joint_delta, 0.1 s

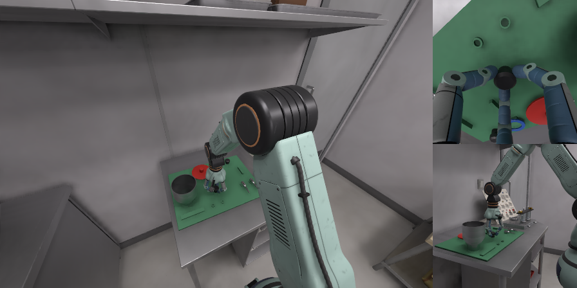R joints 6 22 112 1 38 -27, 436 -48 54, 0 0 -100, 94 34 0, 25, tips 0 -20 145, 18 10 146, -19 10 145. Torso joints 280. Base. Camera 48 168 665, 70 -39 -60, -49 -87 0

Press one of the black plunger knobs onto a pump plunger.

R516474493502535483485t500518491i477486486m524487486 B500500500
